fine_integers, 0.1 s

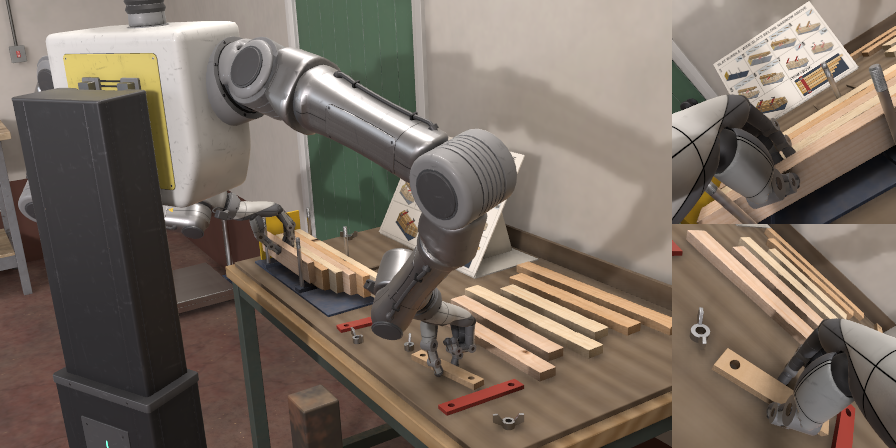R 237 -431 29, 0 0 -100, 94 -34 0, 13, tips 15 29 134, 16 70 136, 7 47 80, -11 43 71. L 504 125 90, 24 -28 -93, -80 48 -35, 15, tips 16 -35 133, 25 -67 136, 7 -66 136, -11 -66 131. Base. Camera -906 -996 716, 79 54 -31, 54 -84 -8
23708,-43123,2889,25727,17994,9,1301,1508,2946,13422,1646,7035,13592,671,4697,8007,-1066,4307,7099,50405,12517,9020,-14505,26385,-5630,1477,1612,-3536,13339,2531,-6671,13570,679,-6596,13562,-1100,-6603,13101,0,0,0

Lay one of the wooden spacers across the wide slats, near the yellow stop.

23776,-43135,2831,25726,17999,0,890,1508,2846,13422,1746,6335,13592,632,4702,7978,-1068,4306,7110,50621,12484,9079,-14475,26311,-5718,1471,1643,-3616,13324,2532,-6710,13561,666,-6662,13548,-1100,-6669,13105,-4,0,0
